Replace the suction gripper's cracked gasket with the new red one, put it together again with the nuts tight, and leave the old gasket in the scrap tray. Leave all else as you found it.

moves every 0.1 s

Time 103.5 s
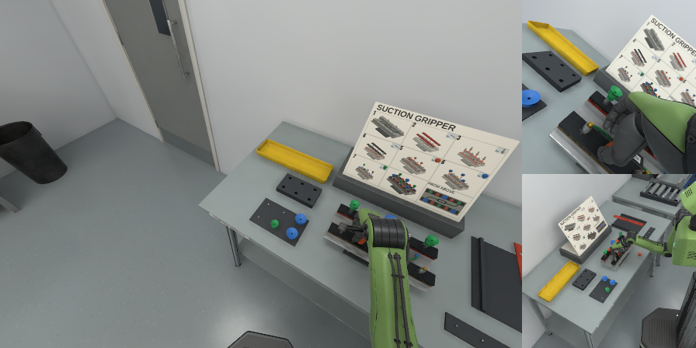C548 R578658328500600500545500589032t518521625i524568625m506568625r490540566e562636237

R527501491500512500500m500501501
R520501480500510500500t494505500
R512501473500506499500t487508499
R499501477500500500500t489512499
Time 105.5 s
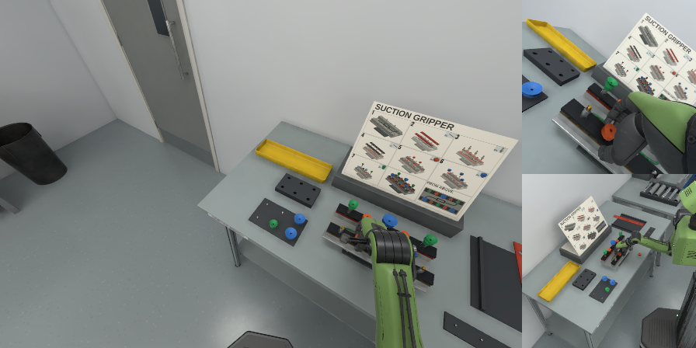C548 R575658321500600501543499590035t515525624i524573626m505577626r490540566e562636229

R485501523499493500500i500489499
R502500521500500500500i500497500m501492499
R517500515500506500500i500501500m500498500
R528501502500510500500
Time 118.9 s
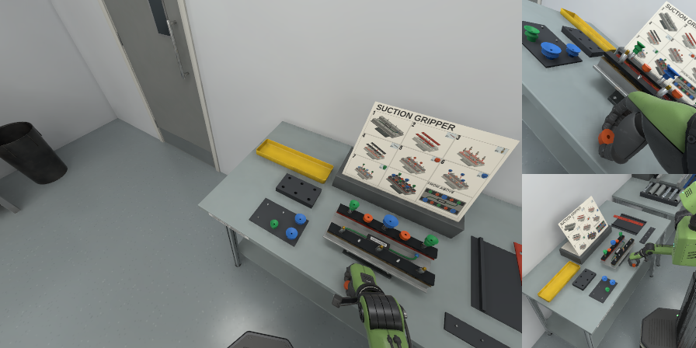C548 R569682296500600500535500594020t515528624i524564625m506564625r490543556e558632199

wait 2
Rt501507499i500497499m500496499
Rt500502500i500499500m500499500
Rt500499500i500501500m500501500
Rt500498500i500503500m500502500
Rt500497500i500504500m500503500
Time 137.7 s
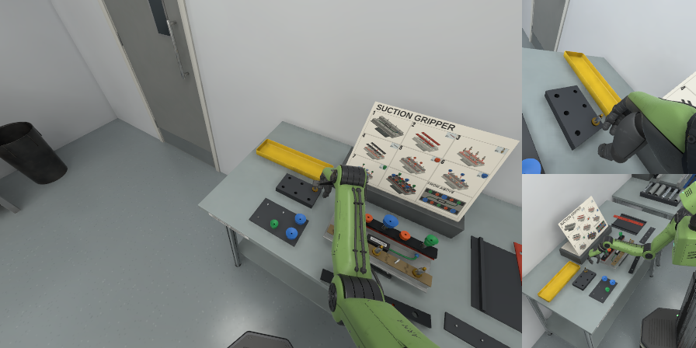C548 R560657366500600501513499599023t515528625i524566626m506566625r490540566e549626272

R503493445499504500500
R504494445499505500500
R505494447499505500500
R508493452499507500500
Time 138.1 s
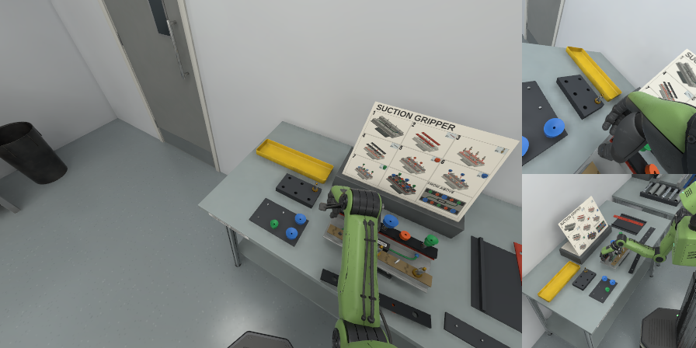C548 R561654344500600501519499598023t515528625i524566626m506566625r490540566e549634253

R516492460499510500500
R524492467499513500500
R532492472499516500500
R535492475499518500500
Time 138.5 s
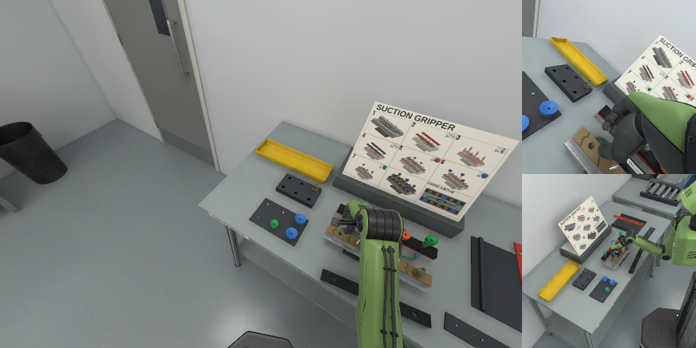C548 R570650329500600500536500593023t515528625i524566626m506566625r490540566e557636241

R535492478500519500500
R534492479500519500500
R532492479499518500500
R529495481499517500500
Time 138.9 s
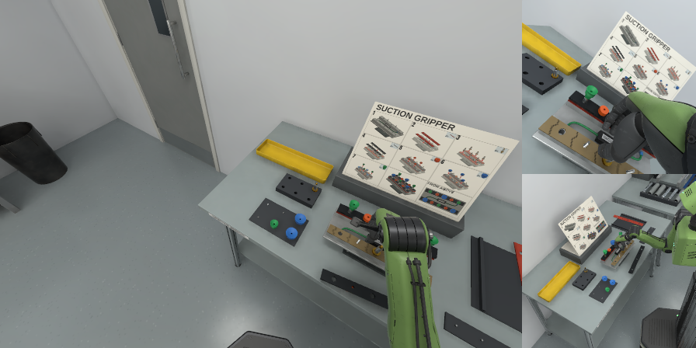C548 R584647320500600500559500581023t515528625i524566626m506566625r490540566e571634235

R523503485500513500500
R517512490500507499500
R509524494500501499500
R503529498500497500500
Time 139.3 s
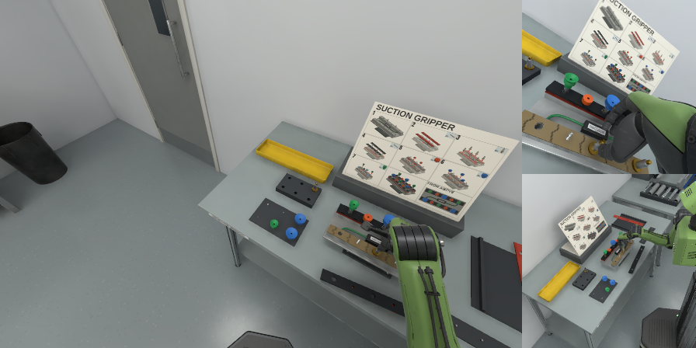C548 R591651316500600500568500573023t515528625i524566626m506566625r490540566e577632229

R500527499500496500500
R500519500500497500500
R500510500
hold
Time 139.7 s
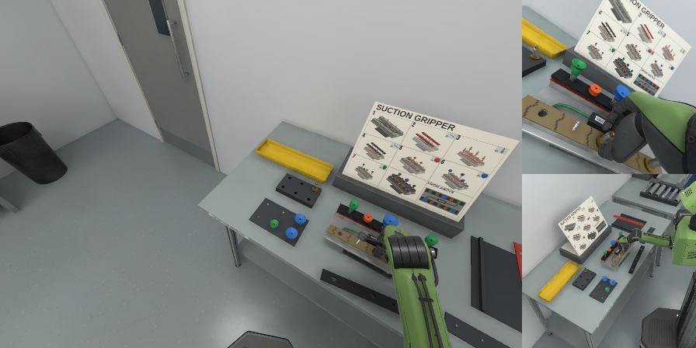C548 R591660315500600500565500576023t515528625i524566626m506566625r490540566e575632225

hold
hold
R500500500t500506500i500494500m500495500
hold
Rt500506500i500494500m500495500
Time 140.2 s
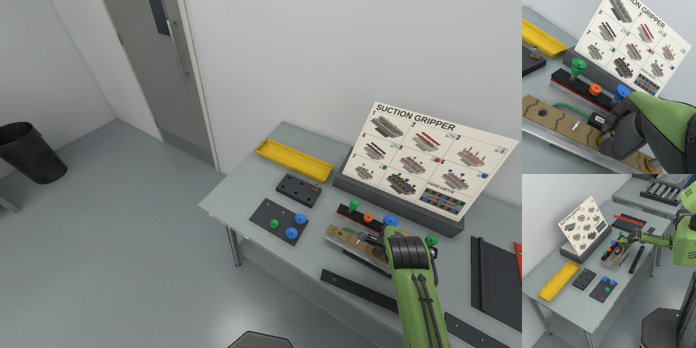C548 R591660315500600500565500576013t515533625i524561626m506562625r490540566e575632225

Rt500506500i500494500m500495500
Rt499506500i500494500m500495500
Rt499501500i500494500m500495500
Rt500503499i500498499m500499499
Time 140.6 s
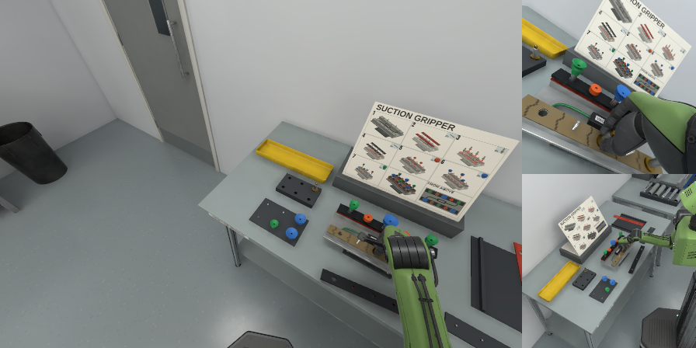C548 R591660315500600500565500576007t515535626i524556626m506558626r490540566e575632225

Rt501508497i499497498m500497498
Rt501512496i499497498r500500497
Rt501510497
Rm500496499r500500497
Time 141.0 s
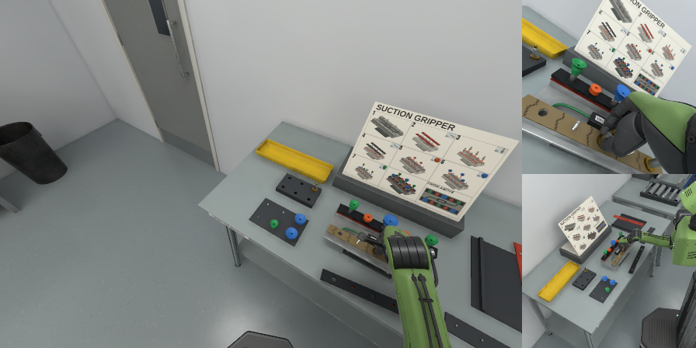C548 R591660315500600500565500576005t515537624i524556625m506558625r490540563e575632225

Ri499496499m500495498r500500497
hold
Rr500500497
hold
hold
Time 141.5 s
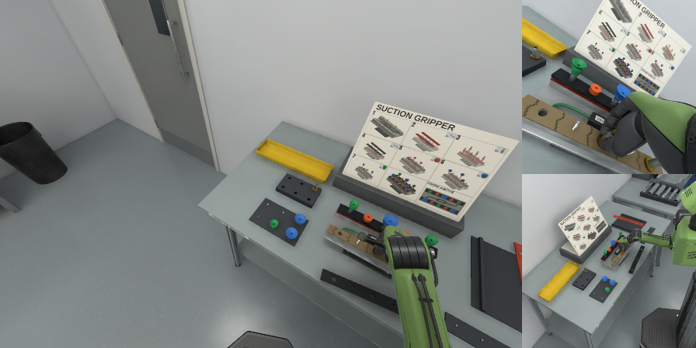C548 R591660315500600500565500576005t515537625i524556626m506558625r490540559e575632225

R500494500r500501499
R500488500500502500500
R500482500500503500500
R499478501500503500500r500501499
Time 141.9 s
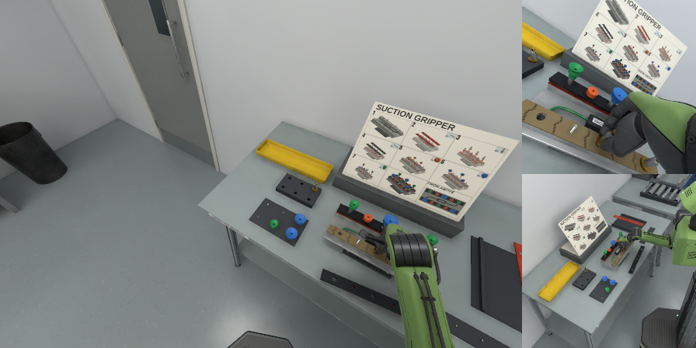C548 R591656315500600500567500574005t515537625i524556626m506558626r490541558e576632226

R495473504500501500500
R490472507499498500500
R481478513499492500500
R473486518500486500500
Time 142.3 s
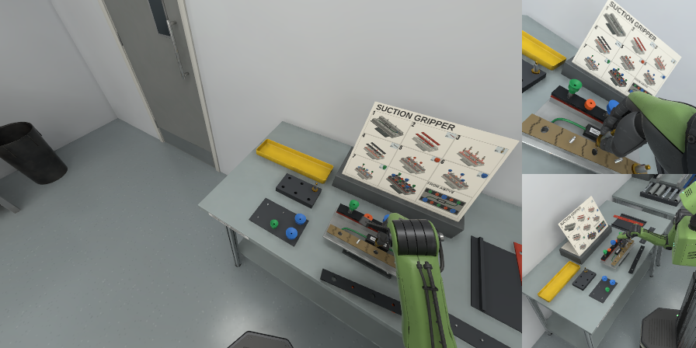C548 R587646318500600500564500577005t515537625i524556626m506558626r490542557e574633234

R468493521500482500500
R467497521500481500500
R466500522500481500500
R465501525500482500500
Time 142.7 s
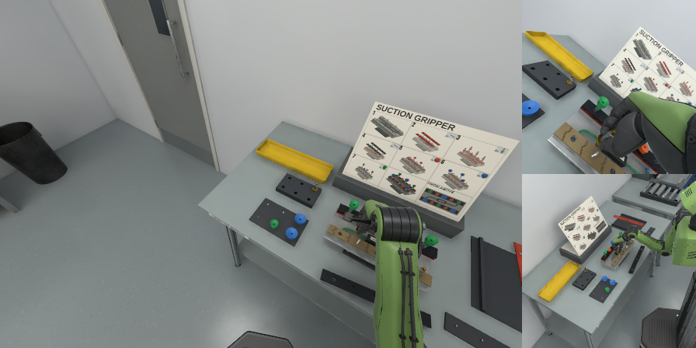C548 R574644327501600500542500591005t515537625i524556626m506558626r490542557e562635243

R464503529500482501500
R464506534501482500500
R467512539501483500500
R470516543500485500500
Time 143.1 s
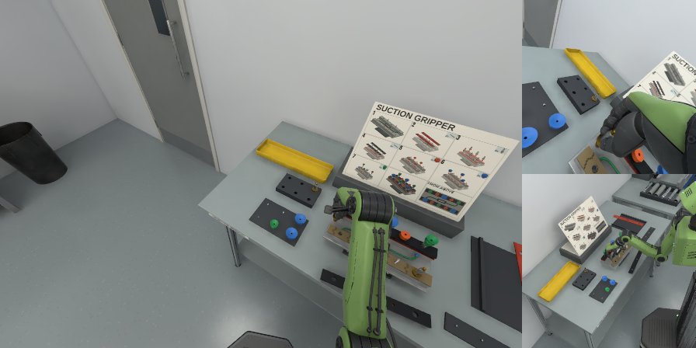C548 R560647340500600500518500598005t515537625i524556626m506558626r490542557e549634254

R474519546500488500500
R476520546501490500500
R476521546501491500500
R476520546501491500500
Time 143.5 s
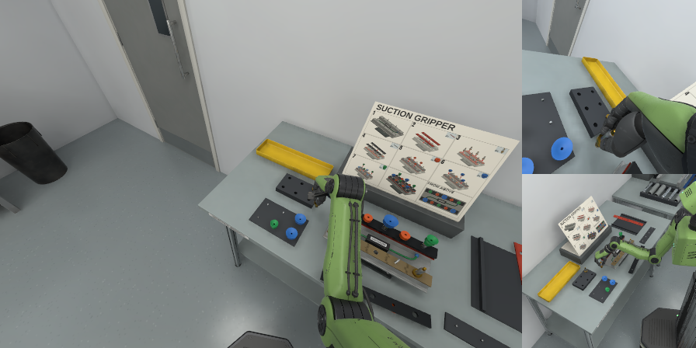C548 R550655359500600500502500600005t515537625i524556626m506558626r490542557e542629267

R477520547501493500500
R478520545501494500500t502508498
R480519540500495500500
R484516533500497500500
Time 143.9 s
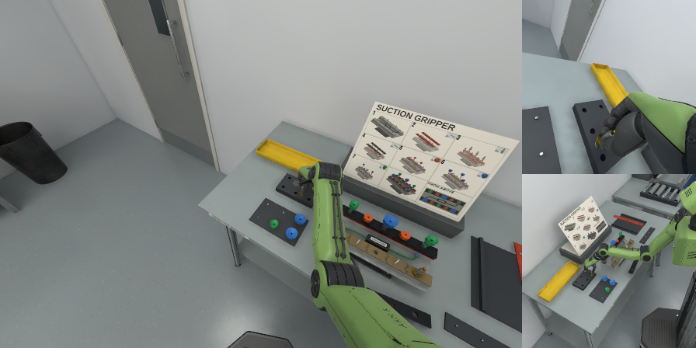C548 R541663377500600499491501600005t516536625i524556626m506558625r490542557e540619281

R489514523501499500500
R493512514
R497508506501500500500
hold
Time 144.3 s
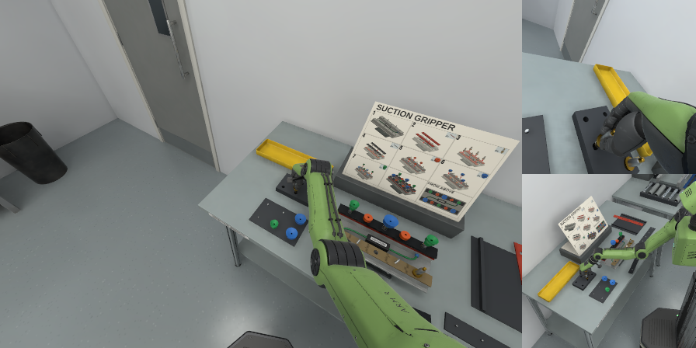C548 R537668385500600500490500599005t516536625i524556626m506558625r490542557e540613288

hold
hold
R500501500
R500503499
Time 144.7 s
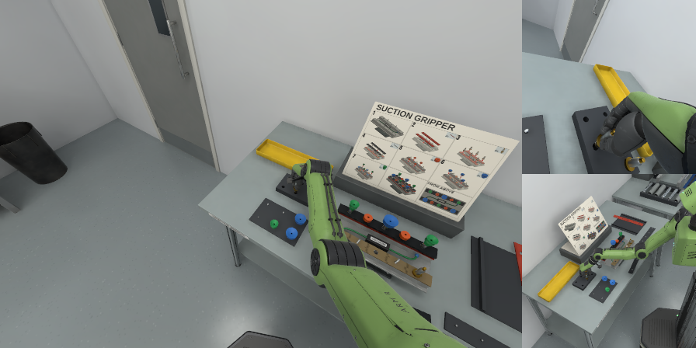C548 R537668385500600500490500599005t516536625i524556626m506558625r490542557e540613288

R500504499500501500500
R501505499
R500504500
R500504500
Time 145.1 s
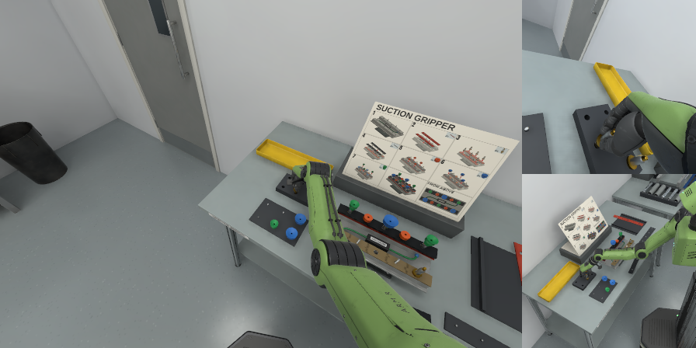C548 R538670384500600500490500600005t516536625i524556626m506558625r490542557e540613288

R500505500
R500506500
R500506500
R500505500
